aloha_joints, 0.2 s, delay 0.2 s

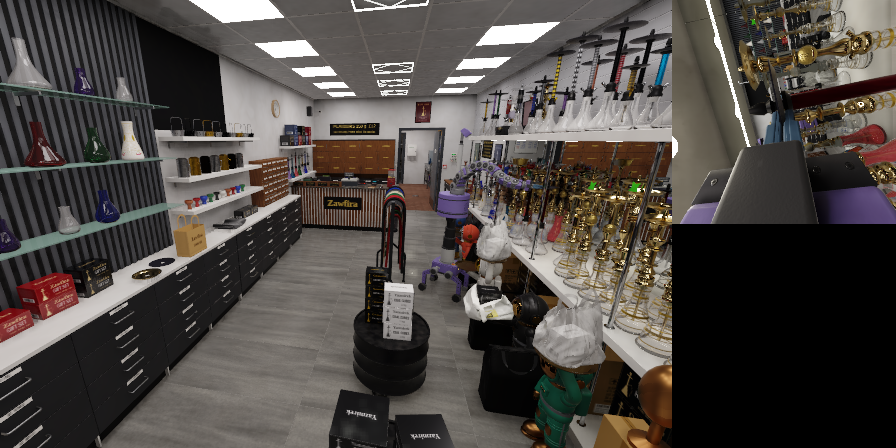R joints 39 18 -12 18 -43 -16 135, 844 -199 574, 98 20 -7, -7 -2 -100, 6. Torso joints 353. Base. Camera 1188 -3468 1003, -63 73 -27, 76 66 -1
[0.675, 0.313, -0.205, 0.306, -0.749, -0.283, 2.353, 0.07, 0.353, 0.000, 0.000, 0.000]

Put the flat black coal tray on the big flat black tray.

[0.674, 0.307, -0.203, 0.304, -0.767, -0.279, 2.381, 0.00, 0.353, 0.000, 0.000, 0.000]
